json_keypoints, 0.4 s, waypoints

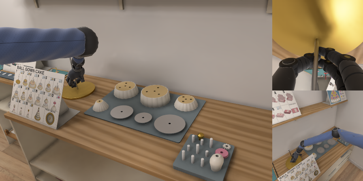R 952 198 54, 22 56 -80, -93 37 0, 0, tips 0 -4 174, 15 5 177, -15 4 176. Base. Camera -64 -999 788, 72 49 -49, 52 -85 -10
{"arm": {"points": [925.6, 130.3, 149.8, 961.7, 193.9, 54.1, 943.1, 201.3, 54.1], "thumb": [0.0, -3.6, 173.9], "index": [15.2, 4.7, 176.5], "middle": [-15.2, 3.9, 175.9]}, "base": [0.0, 0.0, 0.000]}

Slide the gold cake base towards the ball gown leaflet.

{"arm": {"points": [902.9, 111.0, 149.6, 939.1, 174.3, 53.7, 920.5, 181.6, 53.6], "thumb": [0.0, 20.1, 159.0], "index": [15.2, -15.8, 165.6], "middle": [-15.2, -14.7, 166.1]}, "base": [0.0, 0.0, -0.001]}
